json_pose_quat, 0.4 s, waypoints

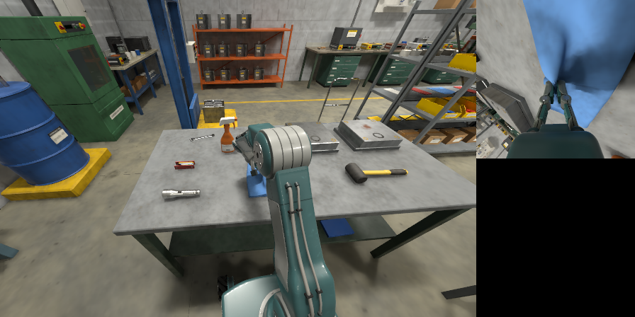R 550 -53 54, -6 -51 -86, 10 85 -52, 4. Base. Head -8 42. Camera 25 144 630, 73 -10 -67, -14 -99 0
{"arm": {"position": [0.550, -0.053, 0.054], "rotation": [0.017, -0.058, -0.961, 0.269], "gripper": 0.004}, "base": [0.000, 0.000, 0.000], "head": [-0.140, 0.733]}

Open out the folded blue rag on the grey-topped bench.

{"arm": {"position": [0.567, 0.084, 0.056], "rotation": [0.030, -0.052, -0.883, 0.465], "gripper": 0.000}}
